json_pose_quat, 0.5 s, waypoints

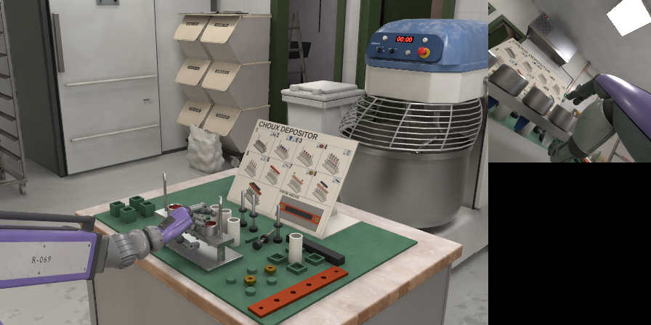R 696 169 999, 85 -12 -52, 51 -7 86, 75, tips 15 3 122, 24 92 122, 7 93 123, -9 31 78, -18 32 70. Base. Camera -36 -784 1550, 65 70 -30, 74 -68 0
{"arm": {"position": [0.696, 0.169, 0.999], "rotation": [0.370, 0.657, 0.572, 0.322], "gripper": 0.075, "thumb": [0.015, 0.003, 0.122], "index": [0.024, 0.092, 0.122], "middle": [0.007, 0.093, 0.123], "ring": [-0.009, 0.031, 0.078], "little": [-0.018, 0.032, 0.070]}, "base": [0.000, 0.000, 0.000]}

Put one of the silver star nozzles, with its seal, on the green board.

{"arm": {"position": [0.698, 0.169, 0.979], "rotation": [0.481, 0.578, 0.506, 0.422], "thumb": [0.015, 0.002, 0.122], "ring": [-0.008, 0.031, 0.077], "little": [-0.018, 0.033, 0.070]}}
